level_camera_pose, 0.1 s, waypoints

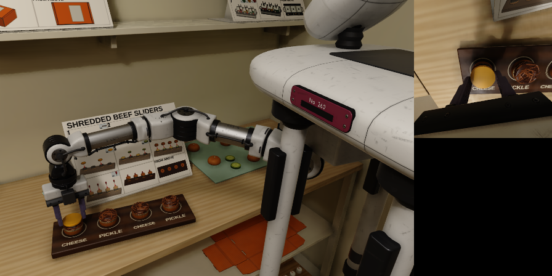R -385 607 706, 0 100 -1, 84 1 54, 53. Base. Camera 673, 1 43 90, 100 -2 0
R404652427500600499584501554053 B500500500

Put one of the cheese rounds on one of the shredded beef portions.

R404652427499600499584501554067 B501500500
